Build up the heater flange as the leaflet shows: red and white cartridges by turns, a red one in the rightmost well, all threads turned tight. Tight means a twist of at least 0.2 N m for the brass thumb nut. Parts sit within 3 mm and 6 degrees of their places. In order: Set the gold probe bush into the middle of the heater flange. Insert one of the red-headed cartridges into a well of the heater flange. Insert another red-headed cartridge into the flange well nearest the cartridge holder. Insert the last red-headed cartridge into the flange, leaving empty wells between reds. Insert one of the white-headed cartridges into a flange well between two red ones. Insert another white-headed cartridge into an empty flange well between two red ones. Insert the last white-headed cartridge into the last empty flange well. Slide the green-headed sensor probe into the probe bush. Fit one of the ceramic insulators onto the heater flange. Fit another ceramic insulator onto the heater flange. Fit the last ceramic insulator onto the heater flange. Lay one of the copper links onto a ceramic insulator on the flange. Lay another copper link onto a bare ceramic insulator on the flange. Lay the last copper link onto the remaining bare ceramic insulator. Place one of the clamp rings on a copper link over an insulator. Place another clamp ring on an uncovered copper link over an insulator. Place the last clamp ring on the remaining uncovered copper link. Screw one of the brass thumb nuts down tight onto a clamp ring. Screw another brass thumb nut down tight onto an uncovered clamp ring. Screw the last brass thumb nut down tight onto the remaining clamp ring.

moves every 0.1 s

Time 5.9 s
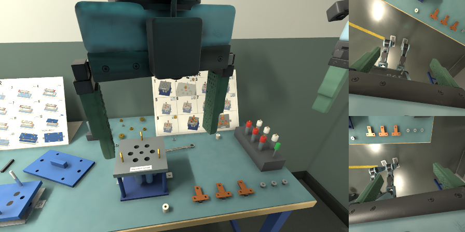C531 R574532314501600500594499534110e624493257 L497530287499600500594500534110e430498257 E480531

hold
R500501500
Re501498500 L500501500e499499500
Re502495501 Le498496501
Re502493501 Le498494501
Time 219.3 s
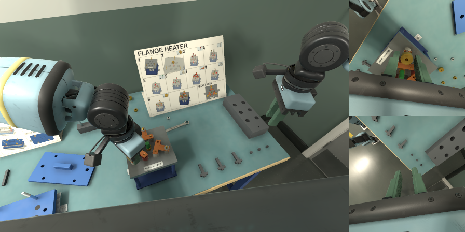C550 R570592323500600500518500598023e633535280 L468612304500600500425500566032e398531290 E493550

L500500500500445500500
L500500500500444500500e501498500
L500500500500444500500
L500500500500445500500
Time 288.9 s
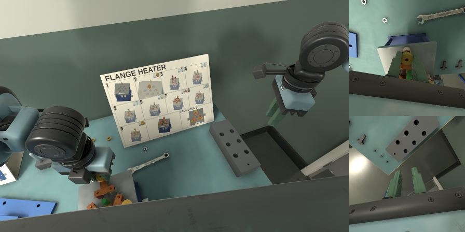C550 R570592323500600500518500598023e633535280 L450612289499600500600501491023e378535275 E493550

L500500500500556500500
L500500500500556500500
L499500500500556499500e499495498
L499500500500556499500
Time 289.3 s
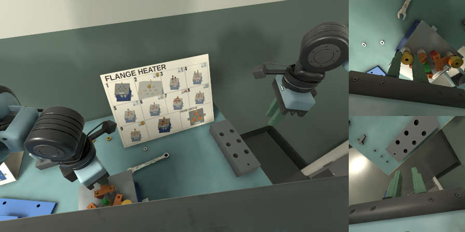C550 R570592323500600500518500598023e632535280 L450612289500600500560500420023e378533275 E493550

L499500500500556500500
L499500500500556500500e502495501
L499500500500556500500
L499500500500556500500
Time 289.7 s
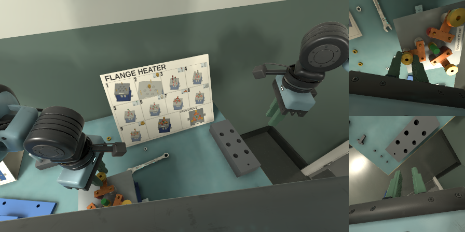C550 R570592323500600500518500598023e632535279 L450612289500600500479500402023e379531275 E493550

L499500500500555500500e502495500
L499500501500556500500
L499500501500556500500
L499500501500556500500e501496501
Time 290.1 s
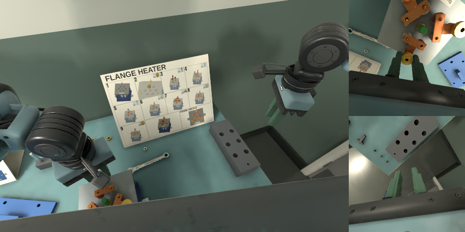C550 R570592323500600500517500598023e632535280 L450612289500600500413500451023e379530276 E493550

L499500501500555500500
L499500501500555500500
L499500501500556500500e502495500
L499500501500555500500
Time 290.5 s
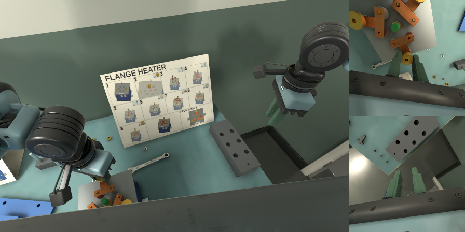C550 R570592323500600500518500598023e632535280 L450612289500600500405500533023e380528276 E493550

L500500501500556500500
L500500501500555500500e501496501
L500500501500541500500
L500500501500525500500
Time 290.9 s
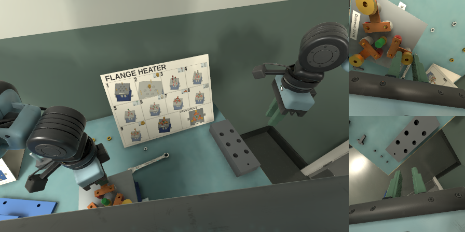C550 R570592323500600500518500598023e632535280 L450612289499600500448500585023e381527277 E493550

L500500501500516500500
L500500501500514500500
L500500501500514500500
L500500501500514500500
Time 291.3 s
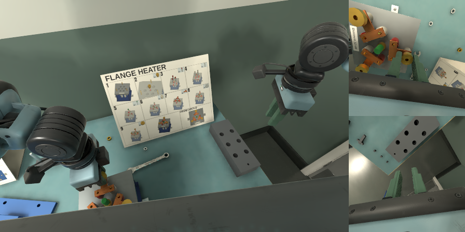C550 R570592323500600500518500598023e632535280 L450612289499600500468500595023e381527277 E493550

L500500501500513499500e503490500
L500500501500511499500e517464503
L500500501500506500500e519464504
hold
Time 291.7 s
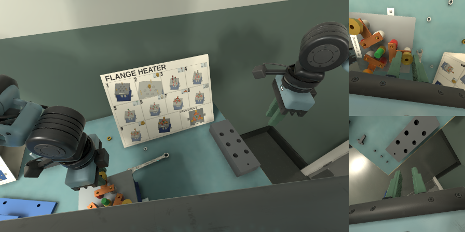C550 R570592323500600500518500598023e632535280 L450612289500600500481500598023e386517278 E493550

hold
hold
L499500501501500500510
L499500501501500500509
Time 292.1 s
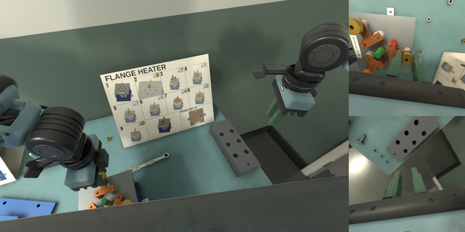C550 R570592323500600500518500598023e633535280 L450612289500600500481500598023e386516277 E493550

hold
L500500500
L500500500500497500500
L501500500499478500500e489521499
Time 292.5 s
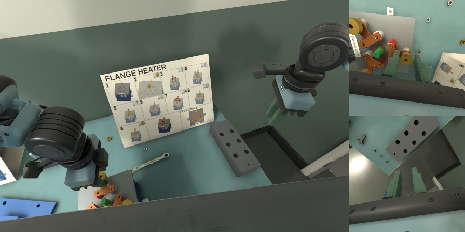C550 R570592323500600500518500598023e633535280 L450612289500600501480499598032e386516277 E493550

L501500500499456500500e480540496
L499501500500446500500
L498500500501444500500
L500500499500444500500
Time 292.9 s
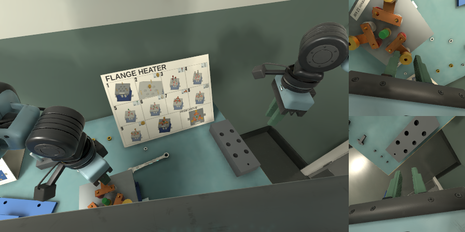C550 R570592323500600500517500598023e633535280 L450612289500600500413500550032e380528276 E493550

L500500500500443500500
L500500500500443500500
L500500500500444500500e500502501
L500500500500444500500
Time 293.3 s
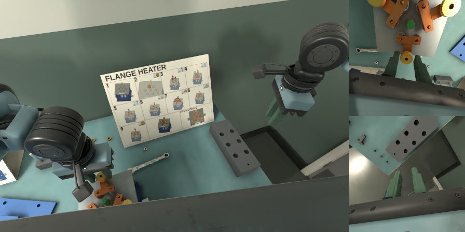C550 R570592323500600500518500598023e633535280 L450612289500600500406500467032e379530275 E493550

L500500500500444500500
L500499500500444500500e499502499
L500501499499444500500
L500501500500443500500
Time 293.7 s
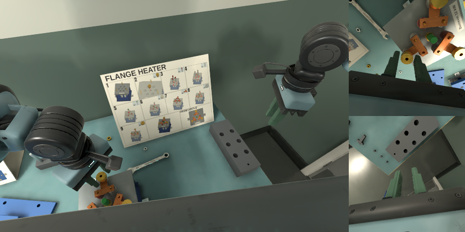C550 R570592323500600500518500598023e633535280 L450612289500600500463500407032e379531275 E493550

L500500500500443500500e499503500
L500499499500451500500
L500500499500473500500
L500500500500491500500
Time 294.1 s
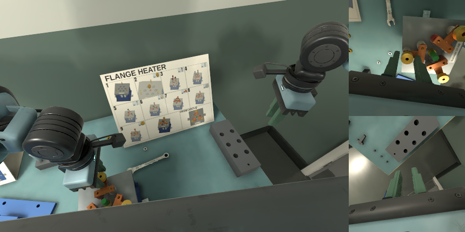C550 R570592323500600500518500598023e633535280 L450612289500600501519501402032e378533275 E493550

hold
hold
L500500500500500500468
hold
hold
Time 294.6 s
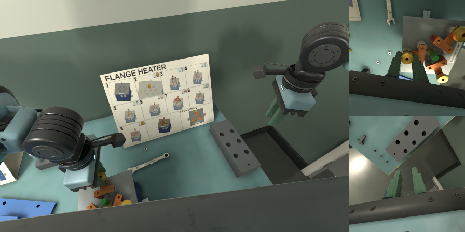C550 R570592323500600500518500598023e633535279 L450612289500600501519501402023e378533275 E493550

hold
L500500500500505500500
L500500500500520500500
L500500500500529500500e502496501
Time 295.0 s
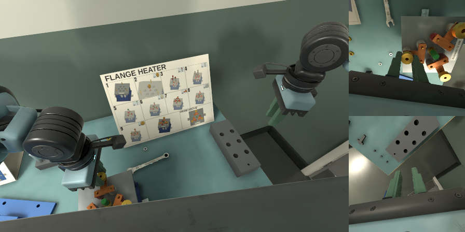C550 R570592323500600500518500598023e633535279 L450612289500600501506501400023e378533275 E493550

L500500500500519500500
hold
hold
L500500500500517500500
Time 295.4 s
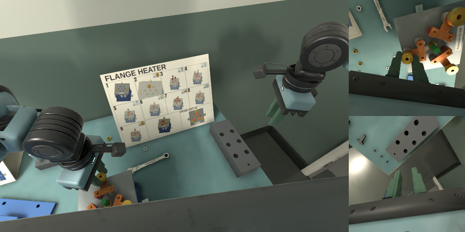C550 R570592323500600500518500598023e633535279 L450612288500600501489500401023e379531275 E493550

L500500500500531500500
L500500500500523500500
hold
hold
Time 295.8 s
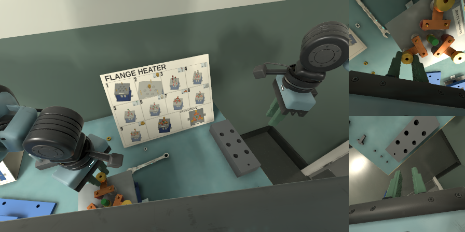C550 R570592323500600500518500598023e633535279 L450612289500600500460500408023e379531275 E493550

hold
L500500500500516500500
L500500500500530500500e502496500
L500500500500523500500
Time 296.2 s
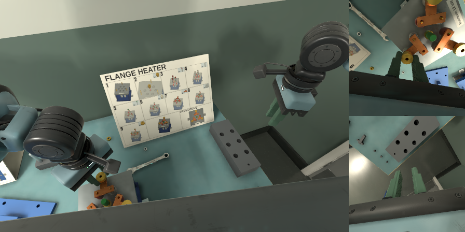C550 R570592323500600500518500598023e633535280 L450612289500600500441500419023e379531275 E493550

hold
hold
hold
L500500500500522500500
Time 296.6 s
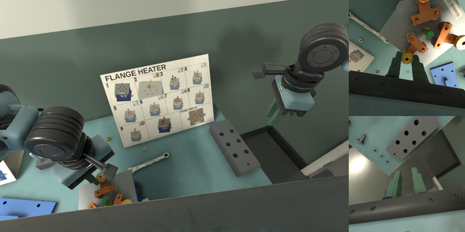C550 R570592323500600500517500598023e632535280 L450612289500600500435500424023e379531275 E493550

L500500500500544500500
L499500500500552500500e502495501
L499500500500549500500
L499500500500530500500
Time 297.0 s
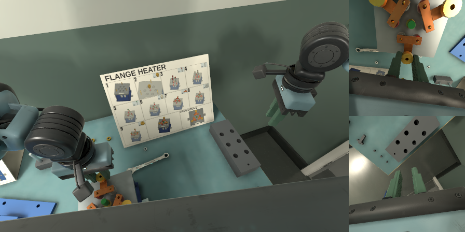C550 R570592323500600500518500598023e632535280 L450612289500600500403500476023e379529276 E493550

L499500500500511500500
hold
hold
L499500500500521500500
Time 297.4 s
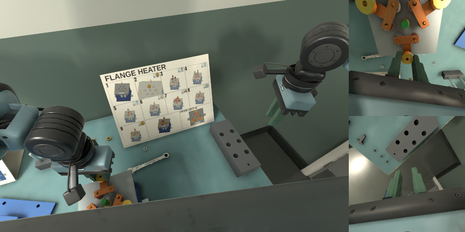C550 R570592323500600500518500598023e633535279 L450612289500600500400500494023e380529276 E493550

L499500500500544500500e502496500
L499500500500552500500
L499500500500549500500
L499500500500530500500
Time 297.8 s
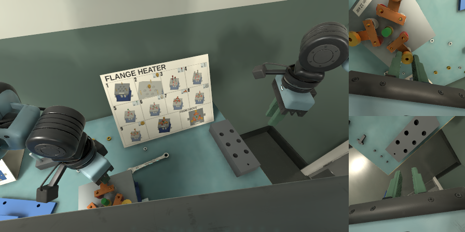C550 R569592323500600500517500598023e632535280 L450612289500600500420500560023e380528276 E493550

hold
hold
L498500500500500500500
hold
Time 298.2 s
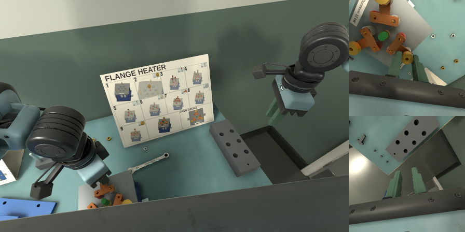C550 R570592323500600500517500598023e632535280 L450612289500600500426500567023e380528276 E493550

hold
L498500500500499500510
L498500500500499500509
hold
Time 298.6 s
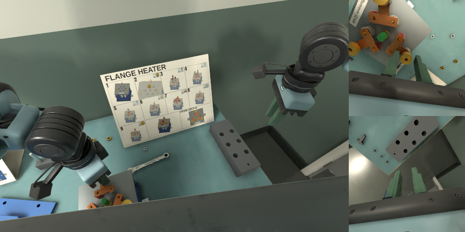C550 R570592323500600500518500598023e633535280 L450612289500600500426500567033e380528276 E493550

hold
L501500500500496500500
L500500500500476500500e500498500
L500500500500455500500
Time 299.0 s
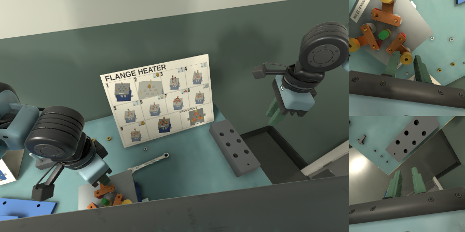C550 R570592323500600500518500598023e632535280 L450612289500600500421500562032e380528276 E493550

L500500500500446500500
L500500500500444500500e500503500
L500500500500444500500
L500500500500444500500
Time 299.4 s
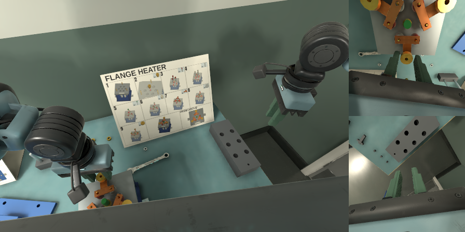C550 R570592323500600500518500598023e633535280 L450612289500600500401500486032e380529276 E493550

L499500500500443500500e499503499
L499500500500444500500
L500500500500444500500
L500500499500444500500e500503500
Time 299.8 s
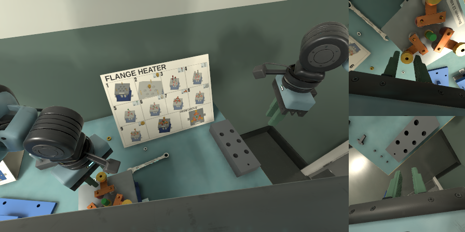C550 R570592323500600500518500598023e633535280 L450612289500600501455500411032e379532275 E493550

L500500500500443500500
L501500500500444500500
L500500500499443500500e500504500
L500500499499443500500
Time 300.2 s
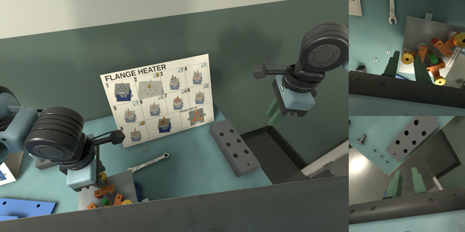C550 R570592323500600500518500598023e633535280 L450612289500600500539500408032e378533275 E493550

L500500500500453500500
L500501500500475500500
L500500500
hold
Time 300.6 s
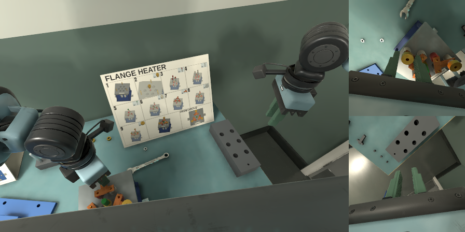C550 R570592323500600500518500598023e633535280 L450612289500600500574500433032e378534275 E493550

hold
L500500500500500500468
hold
hold
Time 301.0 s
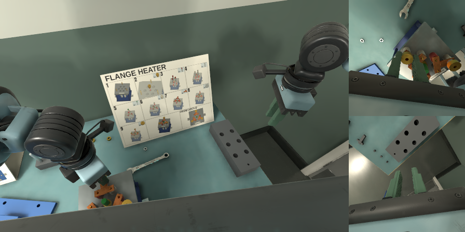C550 R570592323500600500518500598023e632535280 L450612289500600500574500433023e378534275 E493550

hold
L499500500500508500500
L499500500500529500500e502495501
L499500500500546500500
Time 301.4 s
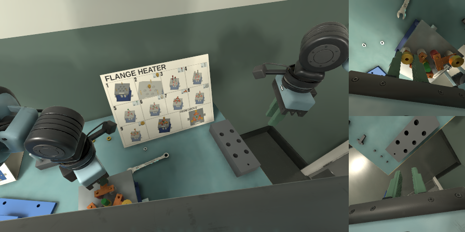C550 R570592323500600500517500598023e632535280 L450612289500600500560500420023e378533275 E493550

L499500501500553500500
L499500501500545500500e502496500
L499500500500524500500
hold
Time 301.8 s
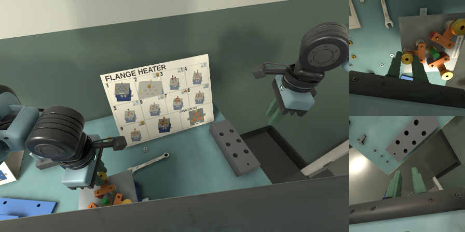C550 R569592323500600500518500598023e632535280 L450612289500600500506500400023e379532275 E493550

hold
hold
L499500500500522500500
L499500500500545500500
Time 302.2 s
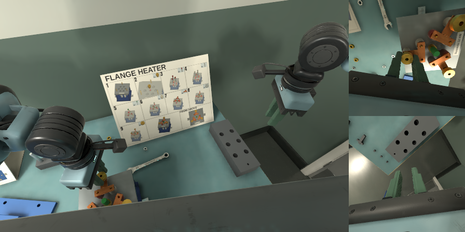C550 R569592323500600500517500598023e632535280 L450612289500600500491500400023e378532275 E493550

L499500501500553500500e501495501
L499500501500549500500
L499500500500531500500
L499500500500511500500
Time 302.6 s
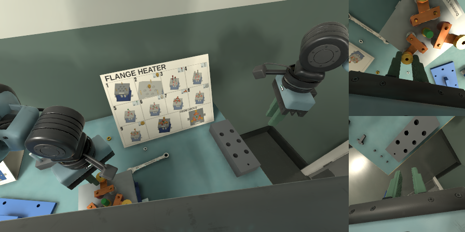C550 R570592323500600500518500598023e632535280 L450612289500600500432500427023e379531275 E493550

hold
hold
L499500500500522500500
L499500500500544500500e502495500
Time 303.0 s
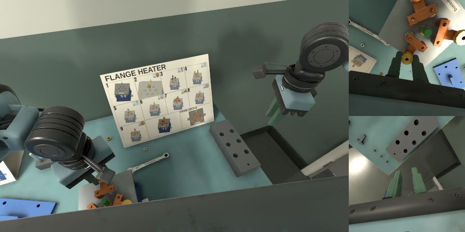C550 R570592323500600500518500598023e632535280 L450612289500600500428500431023e379531275 E493550

L499500501500553500500
L499500501500549500500
L499500501500531500500
L499500500500511500500
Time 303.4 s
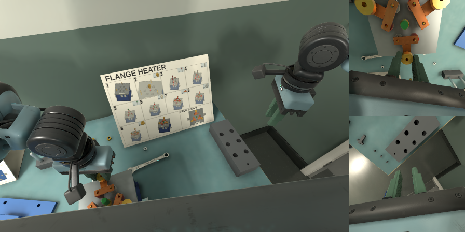C550 R569592323500600500517500598023e632535280 L450612289499600500400499495023e380530276 E493550

hold
hold
L499500501500522500500e502495501
L499500501500545500500
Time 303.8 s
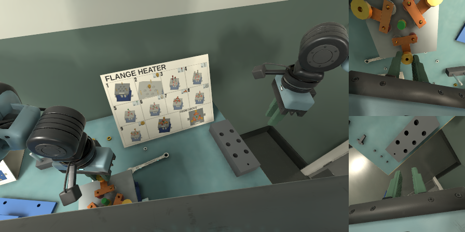C550 R569592323500600500518500598023e632535280 L450612289500600500400500504023e380529276 E493550

L499500501500552500500
L499500501500549500500e501496500
L499500501500531500500
L499500501500511500500
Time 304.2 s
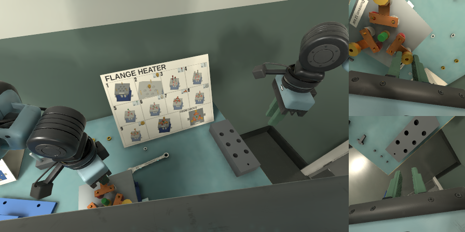C550 R570592323500600500518500598023e632535280 L450612289499600500429499570023e381528277 E493550

hold
hold
L499500501500500500510
L499500501500500500509
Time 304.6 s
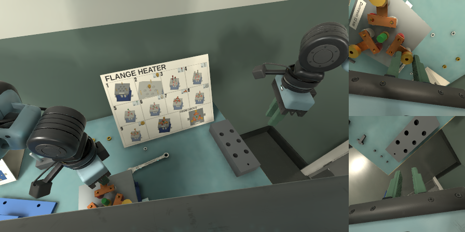C550 R570592323500600500518500598023e632535280 L450612289499600500430499571032e381528277 E493550

hold
hold
L500500499500488500500
L500500500500465500500
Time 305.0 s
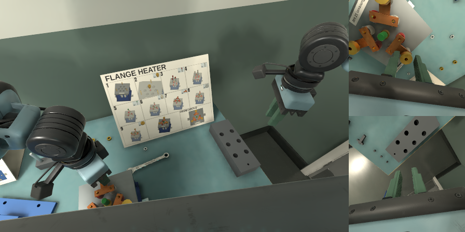C550 R570592323500600500518500598023e632535280 L450612289499600500420499560032e380528276 E493550

L500500500500449500500e498502499
L500500500500445500500
L500500500500444500500
L500500500500443500500e498503500
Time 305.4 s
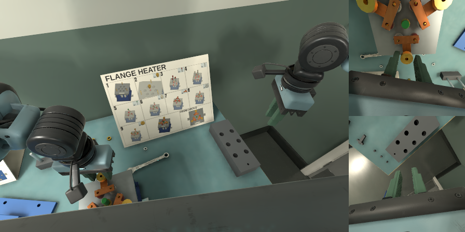C550 R570592323500600500518500598023e632535280 L450612289500600500400500491032e380530276 E493550

L499500500500443500500
L500500499500444500500
L500499500500444501500e500502500
L500501499500443501500
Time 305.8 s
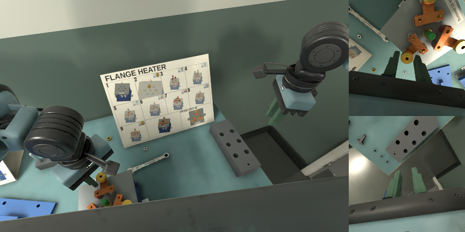C550 R570592323500600500518500598023e633535279 L450612289500600500441500419032e379531275 E493550

L500501500500444500500
L500500500500444500500e499503499
L500500500500444500500
L500500500500444500500
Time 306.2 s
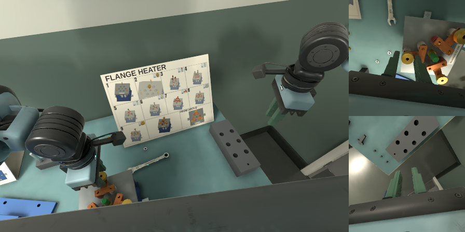C550 R570592323500600500518500598023e632535280 L450613289500600500533500405032e378533275 E493550

L500501499500445500500e499503500
L500500500500463500500
L501500500500486500500
L500499500500497500500
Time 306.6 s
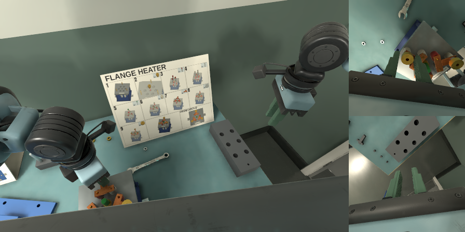C550 R570592323500600500518500598023e633535280 L450612289500600500570500428032e378534275 E493550

hold
L500500500500500500468
hold
hold
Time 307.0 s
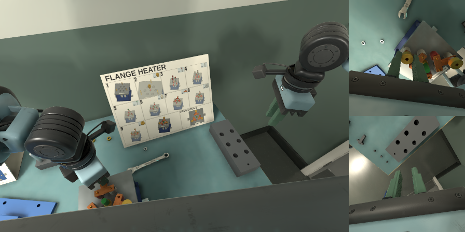C550 R570592323500600500518500598023e632535280 L450612289500600500570500429023e378534275 E493550

hold
L500500501500502500500
L500500501500518500500
L499500501500539500500
L499500501500550500500e501495500
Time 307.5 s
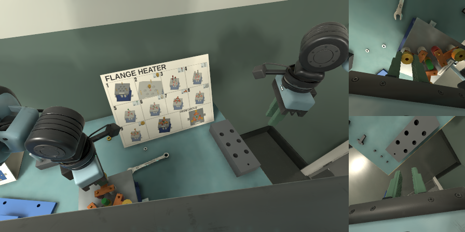C550 R570592323500600500518500598023e632535280 L450612289500600500547500412023e378534275 E493550

L499500501500551500500
L499500501500535500500
L500500500500514500500
L500500500500503500500
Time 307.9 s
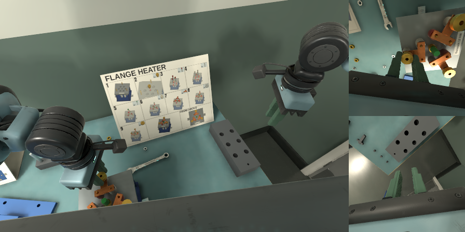C550 R570592323500600500518500598023e632535280 L450612289500600500498500400023e378533275 E493550

hold
L499500500500502500500
L499500500500518500500
L499500500500539500500e500495500
